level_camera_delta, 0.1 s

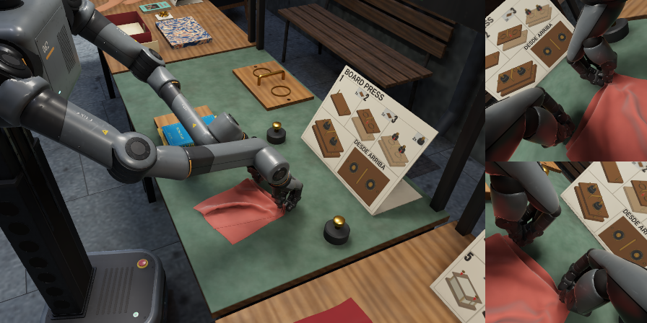R 109 878 835, -12 99 -11, 70 16 70, 0, tips 16 44 121, 24 56 124, 6 56 124, -13 52 121. L 38 868 938, -6 100 -1, -98 -6 -21, 0, tips 16 -50 122, 24 -54 126, 6 -50 125, -13 -48 121. Base. Camera 899, 0 65 76, 100 1 0

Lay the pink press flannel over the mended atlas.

R500500500t506527485i498481491m500492496r500501500 L496495497501500498500t501509501i500497500m500495500r499492500 B500500500
